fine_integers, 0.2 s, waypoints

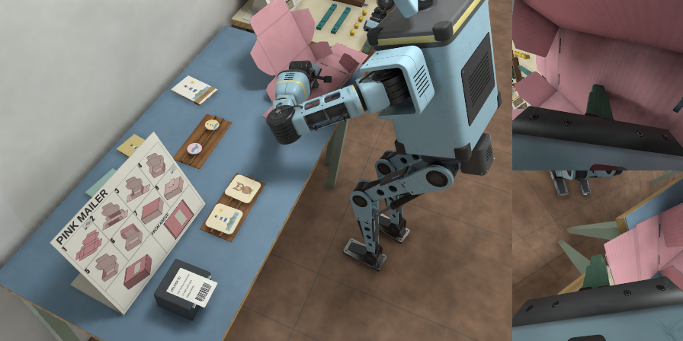R 367 -308 808, 0 50 -86, 5 86 50, 0. L 418 27 815, 1 -65 -76, -1 76 -65, 0. Base. Camera -254 1346 2041, 38 -52 -77, -81 -59 0
36659,-30800,80806,-740,-30158,-8127,0,41809,2713,81548,-222,29436,-10803,0,0,0,0

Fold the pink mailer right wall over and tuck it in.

36724,-29850,79331,13,-30264,-8114,0,41733,2642,80373,-273,29592,-10594,0,-9,2,0
